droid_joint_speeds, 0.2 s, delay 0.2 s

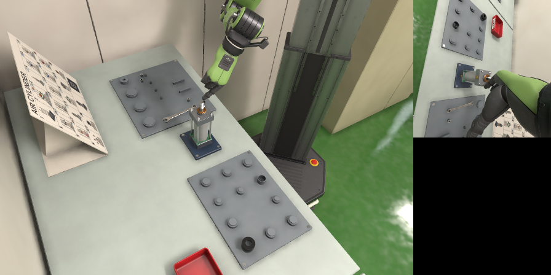R joints -5 27 130 -110 -8, 346 -342 201, -35 -51 -79, 92 -3 -39, 71, tips 15 -12 123, 15 105 124, 6 44 74, -10 40 66. Torso joints 901. Base. Camera 1123 -170 881, -62 -14 -77, -26 97 3

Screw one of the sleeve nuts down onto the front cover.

[0.12, -0.04, -0.10, -0.09, -0.57, 0.26, 0.000, 0.000, 0.000, 0.000, 0.000, 0.000, 0.000, 0.000, 0.000, 0.000, 0.000, 0.000, 0.000, 0.000, 0.000, 0.00]
